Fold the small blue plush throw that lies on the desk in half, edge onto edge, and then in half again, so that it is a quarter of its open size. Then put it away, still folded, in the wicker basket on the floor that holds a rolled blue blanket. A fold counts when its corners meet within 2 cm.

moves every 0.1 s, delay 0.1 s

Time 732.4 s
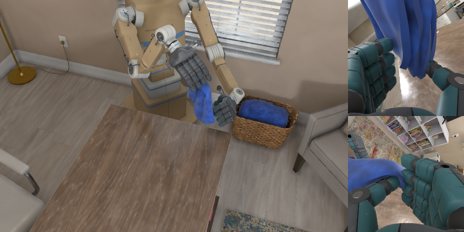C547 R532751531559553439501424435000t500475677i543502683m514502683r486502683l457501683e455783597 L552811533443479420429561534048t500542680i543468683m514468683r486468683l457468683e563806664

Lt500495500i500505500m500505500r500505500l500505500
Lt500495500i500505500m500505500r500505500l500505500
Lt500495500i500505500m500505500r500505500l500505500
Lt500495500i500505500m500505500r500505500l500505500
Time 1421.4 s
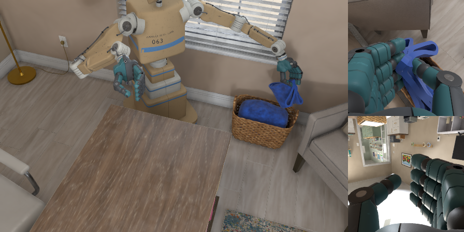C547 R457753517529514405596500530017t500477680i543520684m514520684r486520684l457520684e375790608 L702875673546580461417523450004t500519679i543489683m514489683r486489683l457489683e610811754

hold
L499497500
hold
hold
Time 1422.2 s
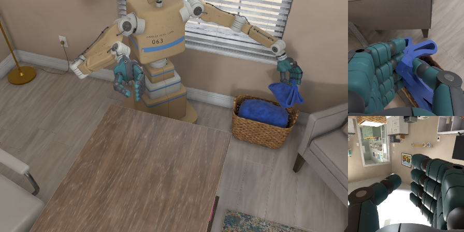C547 R457753517529514405596500530017t500477680i543520684m514520684r486520684l457520684e375790608 L702875673546580461417524450004t500519679i543489683m514489683r486489683l457489683e610811754

hold
hold
hold
hold
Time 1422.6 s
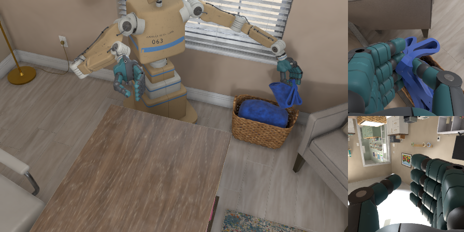C547 R457753517529514405596500530017t500477680i543520684m514520684r486520684l457520684e375790608 L702875672546580461417524450004t500519679i543489683m514489683r486489683l457489683e610811754

hold
hold
hold
hold
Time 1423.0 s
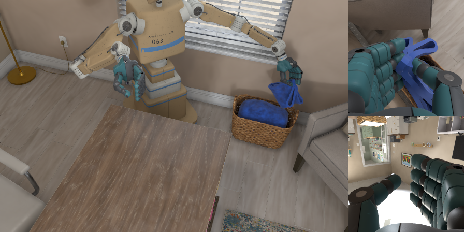C547 R457753517529514405596500530017t500477680i543520684m514520684r486520684l457520684e375790608 L702875672546580461417524450004t500519679i543489683m514489683r486489683l457489683e610811754

hold
hold
hold
hold
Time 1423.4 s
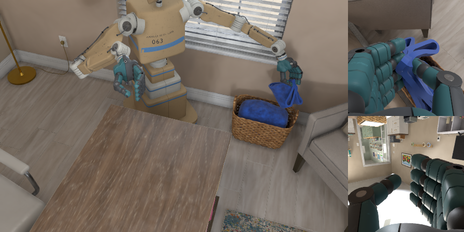C547 R457753517529514405596500530017t500477680i543520684m514520684r486520684l457520684e375790608 L702875672546580461417524450004t500519679i543489683m514489683r486489683l457489683e610811754

hold
hold
hold
hold
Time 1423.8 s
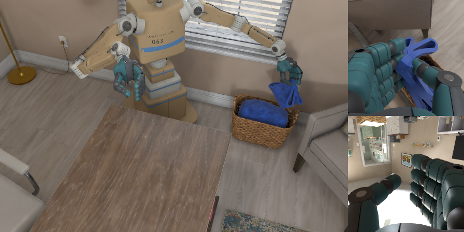C547 R457753517529514405596500530017t500477680i543520684m514520684r486520684l457520684e375790608 L702875672546580461417524450004t500519679i543489683m514489683r486489683l457489683e610811754

hold
hold
hold
hold
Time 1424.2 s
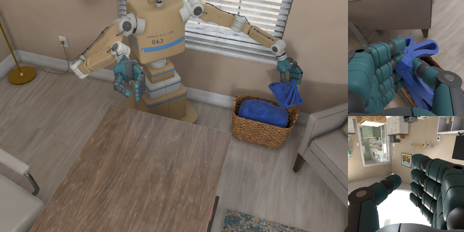C547 R457753517529514405596500530017t500477680i543520684m514520684r486520684l457520684e375790608 L702875672546580461417524450004t500519679i543489683m514489683r486489683l457489683e610811754

hold
hold
hold
hold
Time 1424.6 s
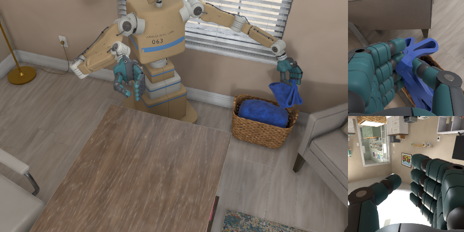C547 R457753517529514405596500530017t500477680i543520684m514520684r486520684l457520684e375790608 L702875672546580461417524450004t500519679i543489683m514489683r486489683l457489683e610811754

hold
hold
hold
hold
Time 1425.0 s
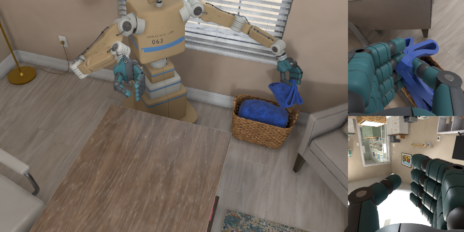C547 R457753517529514405596500530017t500477680i543520684m514520684r486520684l457520684e375790608 L702875672546580461417524450004t500519679i543489683m514489683r486489683l457489683e610811754

L502502505501501497500
L506506509502501495500
L508509511503501494500
L508508510503502493500
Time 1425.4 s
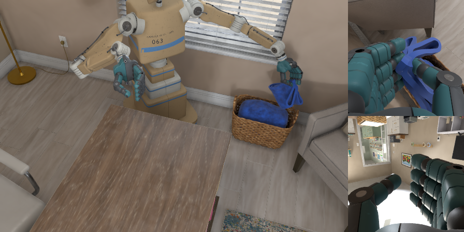C547 R457753517529514405596500530017t500477680i543520684m514520684r486520684l457520684e375790608 L705878675550578462418530452004t500519679i543489683m514489683r486489683l457489683e609813754

L506508510503502493500
L506508510503502493500
L506509510504502492500
L505510509504502492500
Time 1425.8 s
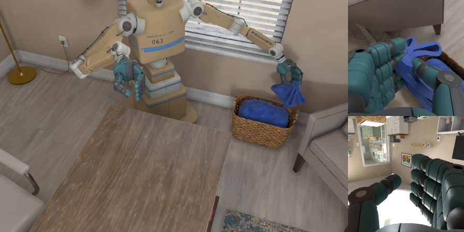C547 R457753517529514405596500530017t500477680i543520684m514520684r486520684l457520684e375790608 L708883679557574464420541457004t500518679i543489683m514489683r486489683l457489683e607816754

L503511509504502493500
L502511509504503493500
L499512508504504493500
L496512506505504494500
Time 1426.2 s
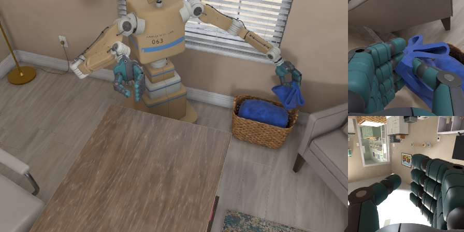C547 R457753517529514405596500530017t500477680i543520684m514520684r486520684l457520684e375790608 L710889683563570465422551464004t500518679i543489683m514489683r486489683l457489683e605820755

L495512506505504494500
L493512505504505494500
L491512506504505495500
L490511504504505496500
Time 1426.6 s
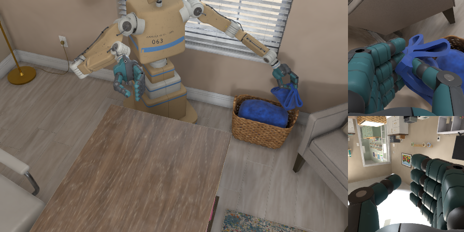C547 R457753517529514405596500530017t500477680i543520684m514520684r486520684l457520684e375790608 L707895685566567465425560473004t500518679i543489683m514489683r486489683l457489683e601824756

L489510503503504496500
L489509503503504497500
L492504502502503498500
hold
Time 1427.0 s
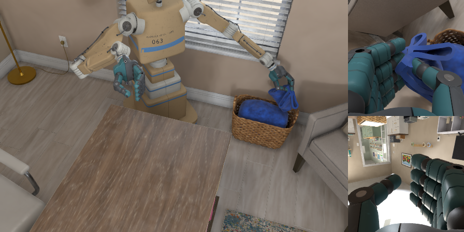C547 R457753517529514405596500530017t500477680i543520684m514520684r486520684l457520684e375790608 L704900686567565464426564480004t500518679i543489683m514489683r486489683l457489683e598827758

hold
hold
hold
hold
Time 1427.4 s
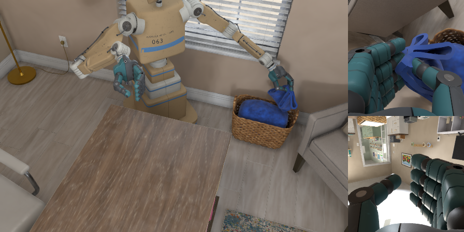C547 R457753517529514405596500530017t500477680i543520684m514520684r486520684l457520684e375790607 L704900686567565464426564480004t500518679i543489683m514489683r486489683l457489683e598827758

L499497500
hold
hold
hold
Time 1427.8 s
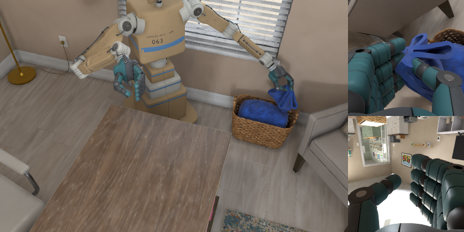C547 R457753517529514405596500530017t500477680i543520684m514520684r486520684l457520684e375790607 L704900686567565464426564480004t500518679i543489683m514489683r486489683l457489683e598827758

hold
L495502501501502499500
L490507501503503498500
L488510501503503498500
L489509500503504498500
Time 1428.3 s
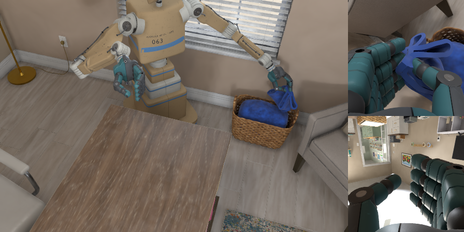C547 R457753517529514405596500530017t500477680i543520684m514520684r486520684l457520684e375790608 L701902686567565464426566483004t500518679i543489683m514489683r486489683l457489683e596829759

L488509500503504498500
L488509501503503499500
L488509501503503499500
L487509501503504498500
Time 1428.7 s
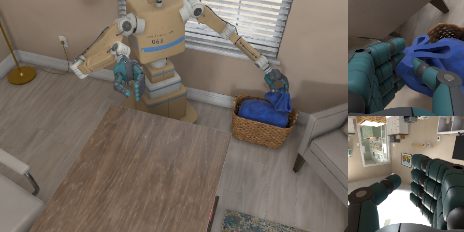C547 R457753517529514405596500529017t500477680i543520684m514520684r486520684l457520684e375790607 L697907687566566464427568490004t500518679i543489683m514489683r486489683l457489683e594831760

L487508501503504498500
L488508501503504498500
L487508500503504498500
L487508500503504498500
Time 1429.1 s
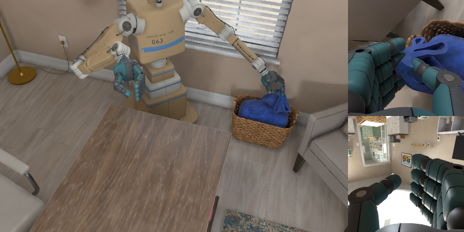C547 R457753517529514405596500529017t500477680i543520684m514520684r486520684l457520684e375790607 L691912687566565463429570497004t500518679i543489683m514489683r486489683l457489683e590834761

L487507500503503498500
L487508501503503499500
L487508501503504499500
L487508501503504498500
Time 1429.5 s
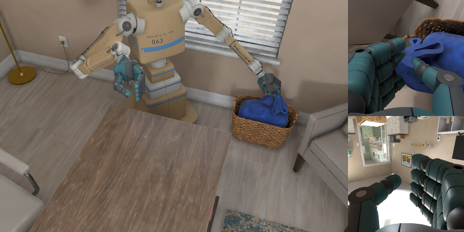C547 R457753517529514405596500529017t500477680i543520684m514520684r486520684l457520684e375790607 L686916687565566462430572504004t500518679i543489683m514489683r486489683l457489683e587837762

L487508501503504498500
L487507500503504499500
L487507500504504499500
L486508500504504498500
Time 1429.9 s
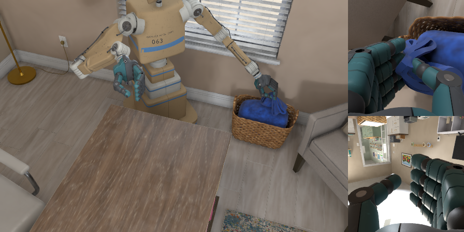C547 R457753517529514405596500529017t500477680i543520684m514520684r486520684l457520684e375790607 L681921687565566461433573511004t500518679i543489683m514489683r486489683l457489683e584839763

L486508501503504498500
L487507501503504499500
L487507500504504499500
L488506500503504499500
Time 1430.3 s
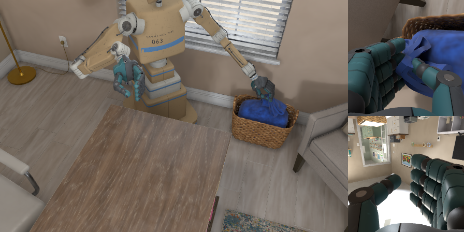C547 R457753517529514405596500529017t500477680i543520684m514520684r486520684l457520684e375791607 L675925687564566461435574519003t500518679i543489683m514489683r486489683l457489683e580841764

L493503500502502499500
hold
L499498500
hold
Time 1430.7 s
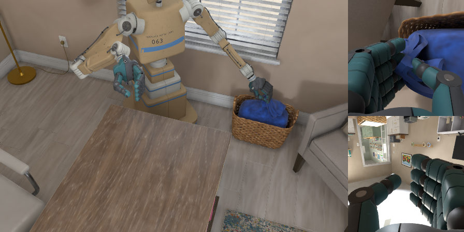C547 R457753517529514405596500530017t500477680i543520684m514520684r486520684l457520684e375791607 L673927687564567461437574523003t500518679i543489683m514489683r486489683l457489683e579842764

hold
hold
L501494501499497500500
L504491501498493500500
L505490501497492500500
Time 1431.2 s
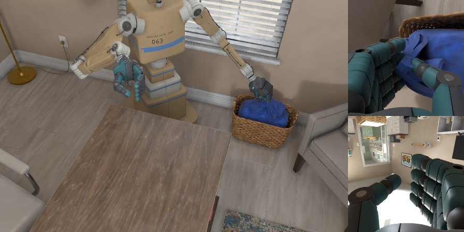C547 R457753517529513405596500529017t500477680i543520684m514520684r486520684l457520684e375791607 L674925687565566464435574518003t500518679i543489683m514489683r486489683l457489683e579842764

L505490500497492500500
L505489501497492500500
L505489501497492499500
L505490501498492499500
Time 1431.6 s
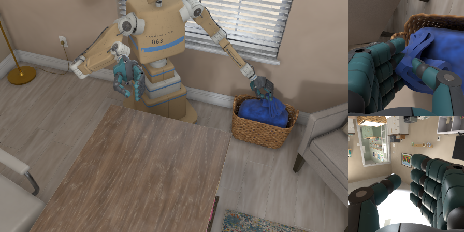C547 R457753517529514405596500529017t500477680i543520684m514520684r486520684l457520684e375791607 L676921688569565469433574507004t500518679i543489683m514489683r486489683l457489683e580842763

L505490501497492500500
L505490502497491500500
L505490503497491499500
L504489502497492499500
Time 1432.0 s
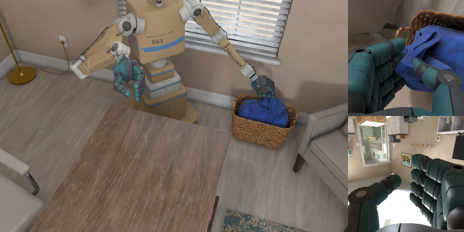C547 R457753517529514405596500529017t500477680i543520684m514520684r486520684l457520684e375791607 L679918689573564475433574495004t500518679i543489683m514489683r486489683l457489683e580842762

L504490503497492499500
L505490503497492499500
L505490503497491499500
L505489503497491499500
